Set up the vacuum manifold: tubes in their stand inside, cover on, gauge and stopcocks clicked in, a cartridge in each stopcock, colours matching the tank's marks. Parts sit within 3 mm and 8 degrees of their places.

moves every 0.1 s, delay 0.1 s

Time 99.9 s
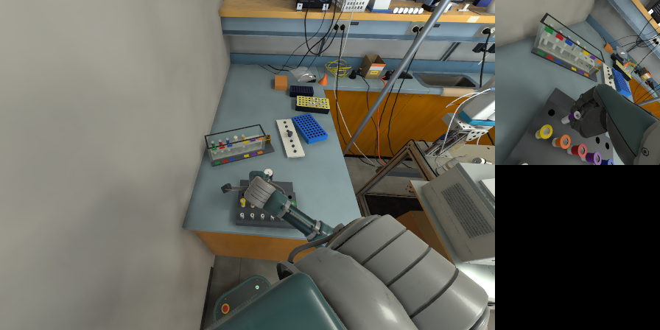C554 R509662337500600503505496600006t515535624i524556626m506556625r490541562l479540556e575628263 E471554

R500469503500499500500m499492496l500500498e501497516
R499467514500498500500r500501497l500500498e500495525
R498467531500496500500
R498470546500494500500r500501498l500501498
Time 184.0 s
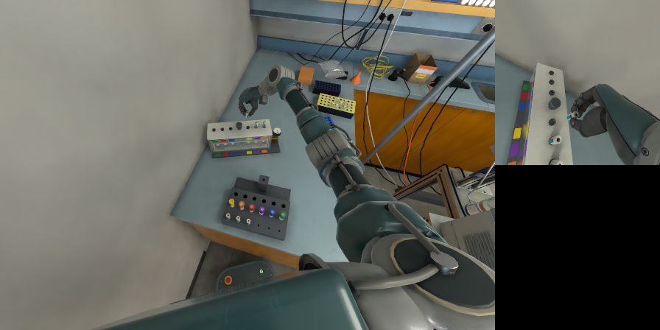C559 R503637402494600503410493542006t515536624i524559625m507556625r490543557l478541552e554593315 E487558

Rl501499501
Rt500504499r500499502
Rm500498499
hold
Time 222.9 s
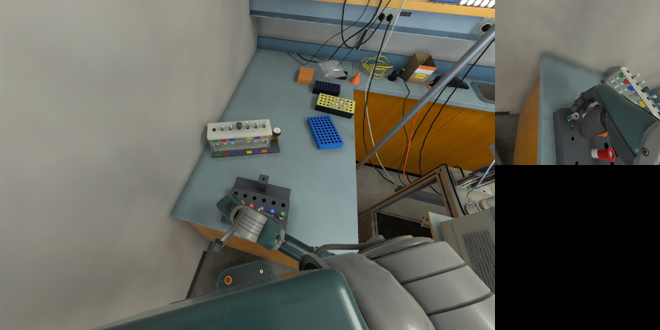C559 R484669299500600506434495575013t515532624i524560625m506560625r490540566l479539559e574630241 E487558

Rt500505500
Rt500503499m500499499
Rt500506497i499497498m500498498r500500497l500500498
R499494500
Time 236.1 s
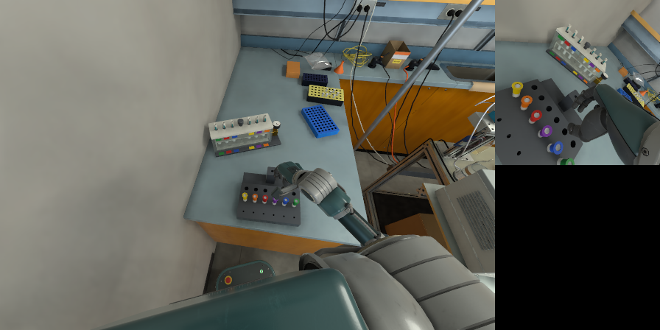C559 R536654322498600504472496596030t515524625i524569626m506570626r490540566l479539559e597615233 E487558

R529510474499508499500
R518506483500504499500
R510503491
R503501496
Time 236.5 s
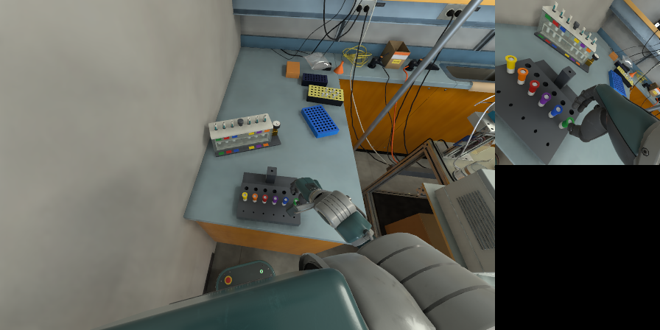C558 R549658311499600504484496599030t515524625i524569626m506570626r490540566l479539559e599607216 E487558

hold
R499500500
R499500500
hold
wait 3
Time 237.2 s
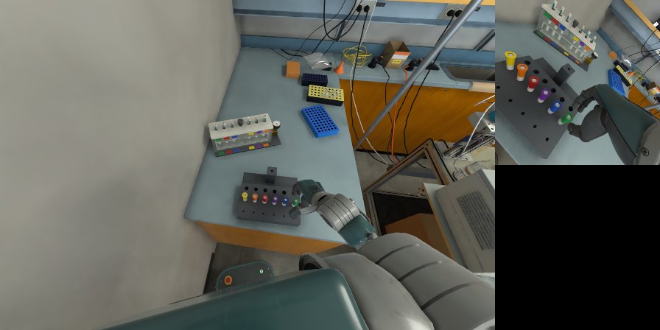C559 R550658310499600504484496599030t515524625i524569626m506570626r490540566l479539559e600606215 E487558

R499501501
R498501502
hold
hold
hold
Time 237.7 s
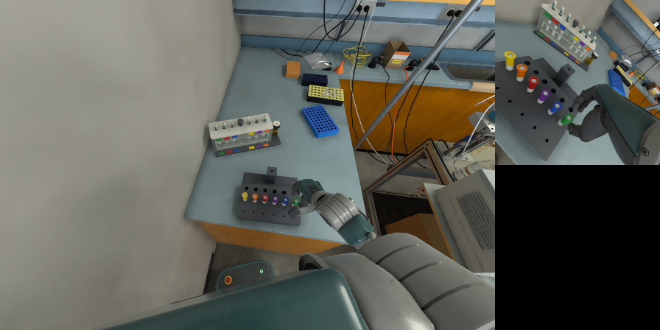C559 R550658311499600504484496599030t515524625i524569626m506570626r490540566l479539559e600607215 E487558

R498510499
R496519498499501499500
R496520498
R497513499
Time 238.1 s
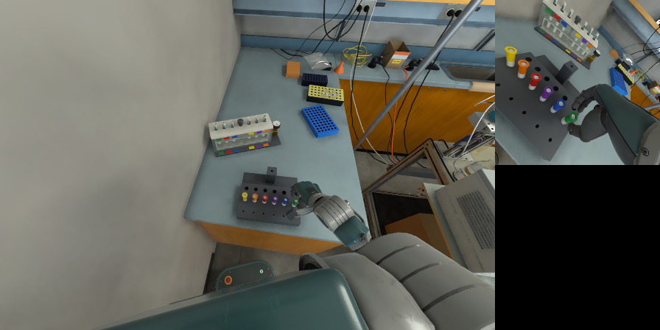C559 R549663310500600503485497599030t515524625i524569626m506570626r490540566l479539559e598609215 E487558

R499506500
R499502500
hold
hold
Rt500507500i500493500m500493500
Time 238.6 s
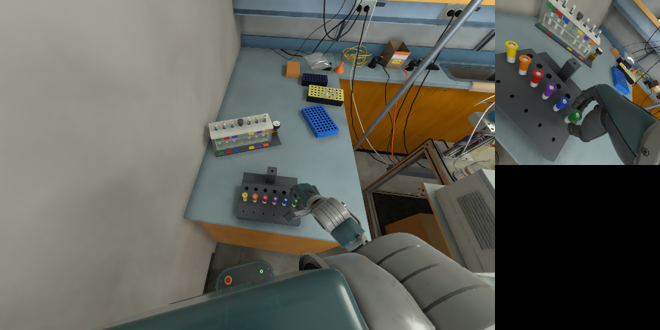C559 R549666310500600503485497599030t515524625i524569626m506570626r490540566l479539559e596610214 E487558

Rt500512500i500488500m500488500
Rt500505499i499497499m500497499r500500499
Rt501509498i499495499m500496498r500500497l500501498
Rt500503500i500497500m500496500r500501500l500501500
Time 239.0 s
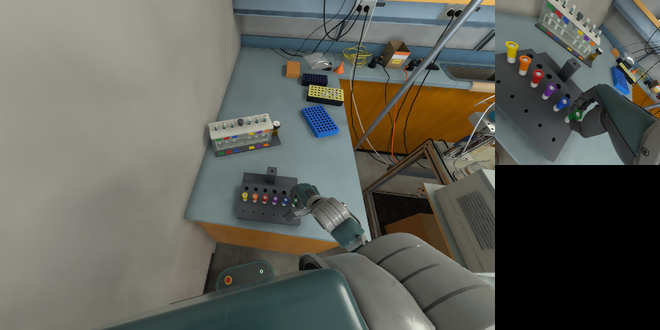C559 R549666310500600503485497599014t515533624i523561625m506562625r490540566l479539559e596610214 E487558

Rt500502500m500496500r500500501l500500501
Rt500497501i500500499m500501500
Rt500503499i499499499m500500499r500500499l501500500
Rt501508498i499498499m500498499r500500497l501500497
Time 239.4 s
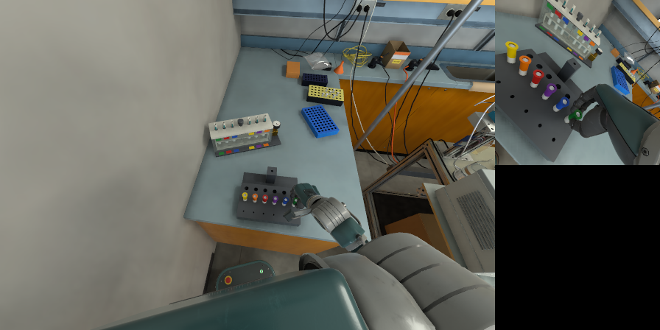C559 R549666310500600503485497599011t515534624i524559625m506560625r490540566l478539560e596610214 E487558

Rt500506498
R499495500t500503499i500496499r500500497
R499485500t500503499m500497499r500500497l500500498
R499475500l500500498
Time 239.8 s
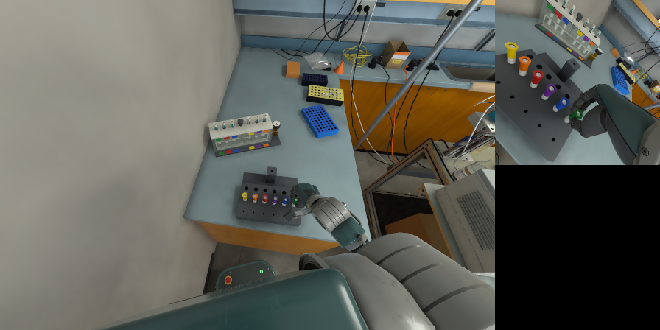C559 R549664310500600503485497599008t515535624i524558625m506559625r490540562l479539557e596610214 E487558

R498469501500499500500r500501497l500501498
R493464507
R485460516500498500500
R476459527500497500500r500501499l500501499
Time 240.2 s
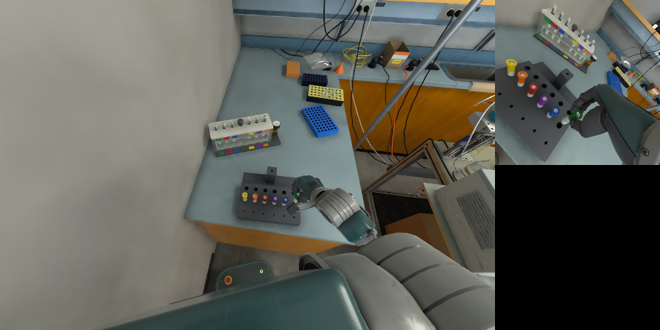C558 R547651312500600503484497599008t515535624i524557625m506559625r490541559l479540554e600608218 E487558

R469464534500495500500
R465470539500495500500
R463475541500495500500
R461479541501495501500t501505498l500500499
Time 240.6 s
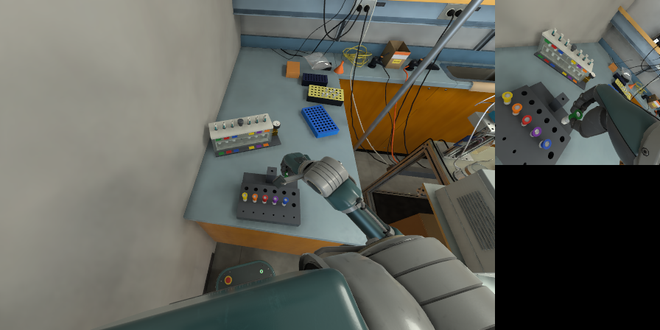C559 R535637326500600503478497598008t515535624i524557625m506559625r490542559l478541553e598615241 E487558

R461481541501494501500r499501499
R461483541501494500500t501506498i499497499m500497499
R462484542501494500500t500507499i499496499r500501498
R461486542501494500500l500501499
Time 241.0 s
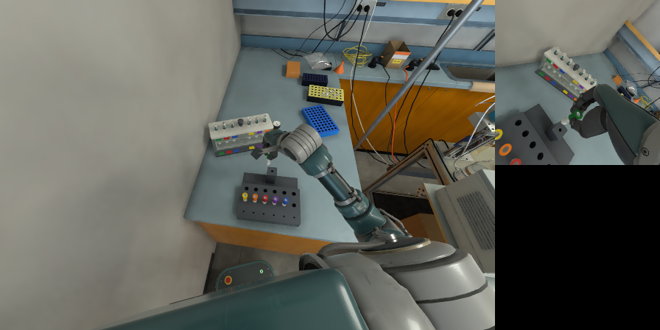C559 R518629345499600504470496595007t515536624i524557625m506559625r490543558l478541552e582620272 E487558

R461487542501494501500
R461488542501494501500t501507498
R461490542501494501500
R461491542501494500500
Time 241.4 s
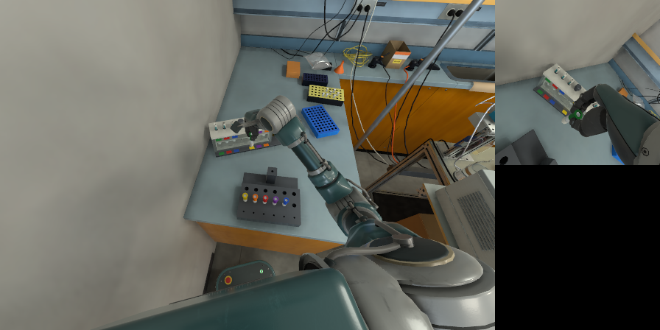C559 R505625361499600503463496593007t515536624i524557625m506559625r490543557l478542552e570618286 E487558

R461492542502495500500
R461493542502495501500
R460495542501495501500
R460496543501496501500
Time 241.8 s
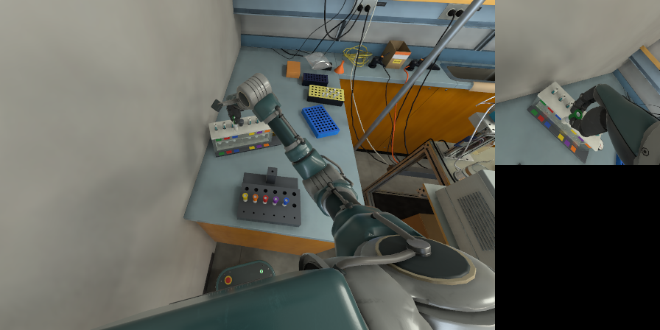C559 R487622381498600504455496589007t515536624i524557625m506559625r490543557l478542552e551610303 E487558

R460497543502496500500e465470528
R464498539502497500500e471467526
R471499532501498501500e473470520
R479501522501499501500
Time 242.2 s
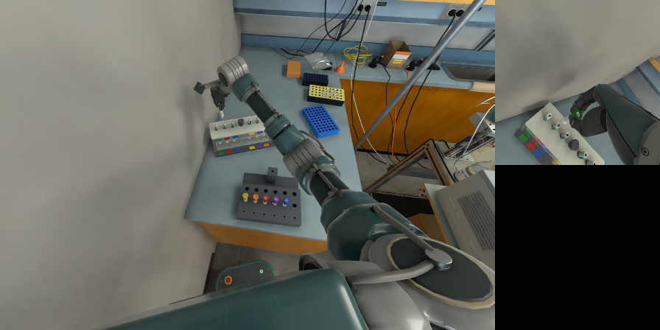C559 R474621396498600504451496587007t515536624i524557625m506559625r490543557l478542552e541600312 E487558

R487501513
R493501506
hold
R499501499
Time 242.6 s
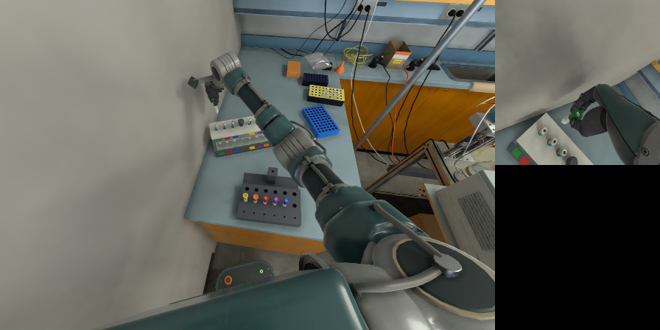C559 R470621401498600505450495587007t515536624i524557625m506559625r490543557l478542552e533594315 E487558

hold
hold
hold
hold
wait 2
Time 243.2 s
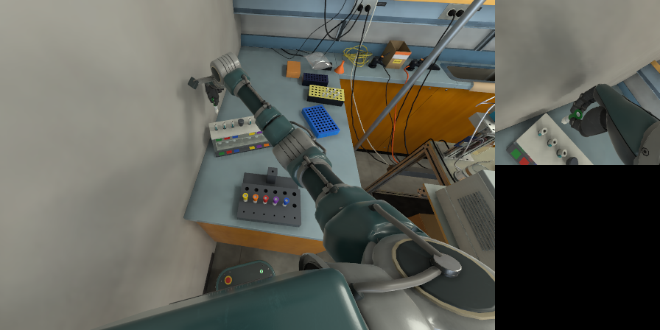C559 R469622401498600505450494587007t515536624i524557625m506559625r490543557l478542552e533594315 E487558

R500499497
hold
hold
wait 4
R499499498
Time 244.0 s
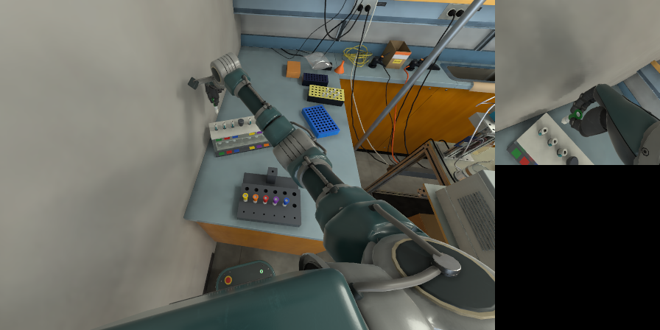C559 R470622401498600505450494587007t515536624i524557625m506559625r490543557l478542552e533594315 E487558

hold
R499499497
R498500491
R496501483499500500500
R495503479
R496504480
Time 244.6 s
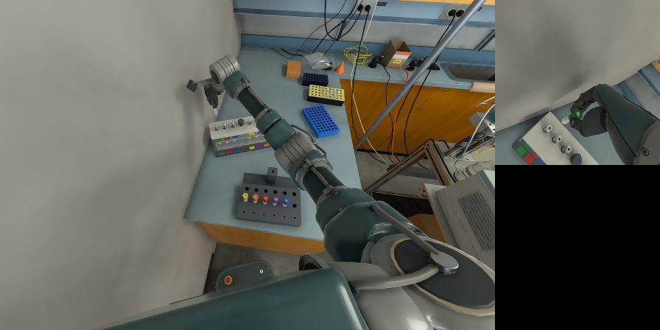C559 R468622396497600504450495587007t515536624i524557625m506559625r490543557l478542552e535597313 E487558

R497506484
R497506489499499500500
R498506494
R498505496
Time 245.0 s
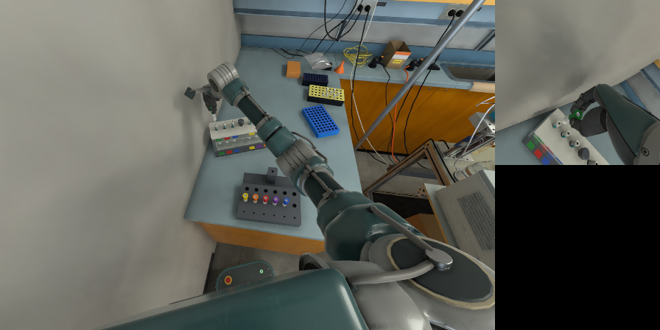C559 R468624392497600504450496586007t515536624i524557625m506559625r490543557l478542552e536600312 E487558

R499506497
R499506498
R499506499
R499505499
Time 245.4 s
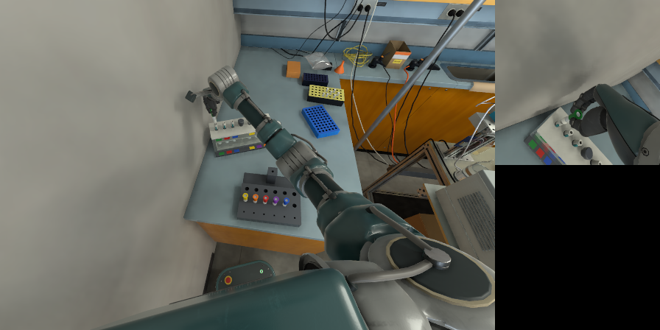C559 R468627392497600503450496586007t515536624i524557625m506559625r490543557l478542552e536601311 E487558

R499503498
hold
hold
R500503499
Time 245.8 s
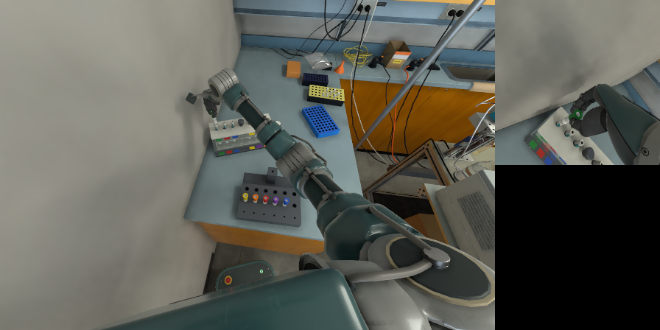C559 R467628391497600503450496586007t515536624i524557625m506559625r490543557l478542552e536602310 E487558

R499507499
hold
R499502498
R500500498
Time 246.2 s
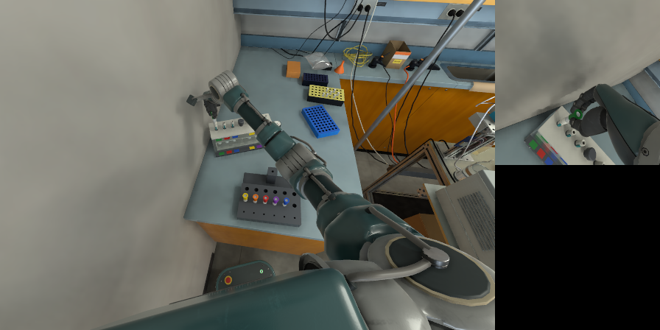C559 R467630392497600503450496586007t515536624i524557625m506559625r490543557l478542552e536602310 E487558

hold
Rt501504499l500500499
Rt500501500i500499500m500499500l500500499
Rt500499500i500501500m500501500l500500501
Rt500499500i500502500m500502500l500500501
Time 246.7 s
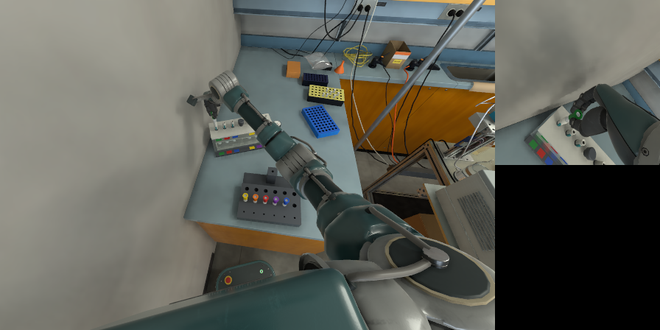C559 R468630392497600503450496586008t515535624i524557625m506559625r490543556l478542551e536602310 E487558

Rt500498500i500502500m500502500
Rt500498500i500503500m500503500
Rt500494500i500506500m500506500r500499501l501499501
Rt500491500i500509500m500508500r500498504l500500501
Rr500499503l501498503
